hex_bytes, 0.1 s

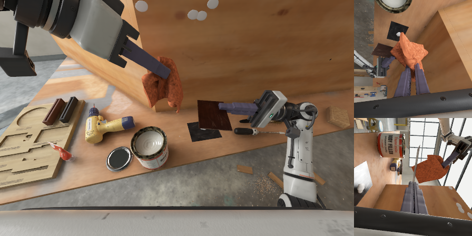R 155 294 279, -100 -1 8, 2 -99 11, 0. L -37 147 260, 53 71 47, -67 0 74, 11. Base. Head 0 51. Camera 1365, 0 78 62, 100 0 0

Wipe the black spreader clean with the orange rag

84879E7FA7B77AC9DEFFF800800800800800800F4E800800800800800
